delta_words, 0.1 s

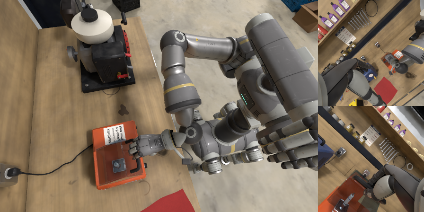R -54 573 94, -58 80 -15, -77 -60 -21, 2, tips 14 27 105, 18 41 105, 4 43 104, -10 43 102, -23 42 92. L 235 263 76, 0 100 0, 97 0 25, 81, tips 13 10 103, 18 -89 104, 3 -89 105, -11 -90 102, -24 -88 86. Camera 837, 4 90 44, 100 -5 0

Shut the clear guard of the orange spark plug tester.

R right 13 down 40 away 3 tipnear 1 tipleft 2 close 2t501519493i499492496m499499499r500499499l500499499 L right 1 away 1
